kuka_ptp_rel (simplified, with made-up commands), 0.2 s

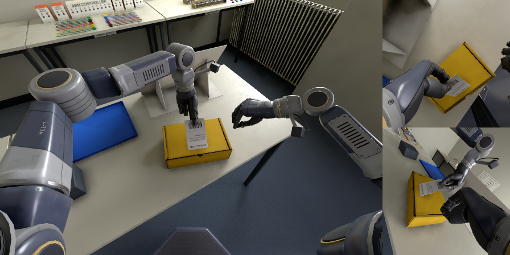R joints 68 67 -82 95 112 -61 -54, 478 -167 1006, 11 32 -94, 33 88 34, 0, tips 15 46 122, 22 51 126, 6 49 125, -12 51 121, -27 53 109. L joints 8 90 -92 56 101 -88 52, 503 -12 994, -69 -13 -71, -72 2 70, 0, tips 15 -40 123, 23 -51 125, 6 -49 124, -10 -43 56, -22 -42 51. Torso joints 605. Base. Head 0 52. Camera 110 -1 1460, 62 0 -79, 0 -100 0

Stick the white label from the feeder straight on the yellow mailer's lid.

R: PTP_REL {A1 -0.02, A2 -1.24, A3 -4.43, A4 6.63, A5 -6.75, A6 7.41, A7 7.89}
R: GRIP(0.1)
L: PTP_REL {A1 -0.83, A2 -1.05, A3 -0.50, A4 -2.35, A5 -0.46, A6 0.69, A7 -1.64}
